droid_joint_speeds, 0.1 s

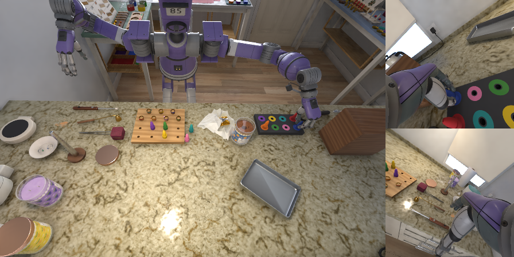R joints 110 119 -36 121 109 -86 18, 297 -437 207, 0 0 -100, 99 -12 0, 96, tips 15 -12 123, 21 106 124, 4 106 125, -13 107 122. L joints 107 82 -61 77 76 -64 9, 541 579 53, 4 5 -100, -96 -26 -5, 11, tips 14 -31 124, 24 -56 125, 6 -57 124, -10 -42 56. Torso joints 331. Base. Camera 1003 16 694, -57 6 -82, 5 100 4

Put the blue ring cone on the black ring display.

[0.01, 0.01, -0.01, 0.00, 0.00, 0.00, -0.01, 0.00, 0.000, 0.000, 0.000, 0.000, 0.000, 0.000, 0.000, 0.000, 0.000, 0.000, 0.000, 0.000, 0.12, -0.04, 0.09, -0.03, -0.04, -0.20, -0.04, 0.81, 0.004, 0.043, 0.000, 0.000, -0.062, 0.000, 0.000, -0.050, 0.003, 0.000, 0.009, 0.020, 0.000, 0.000, 0.000, 0.00]
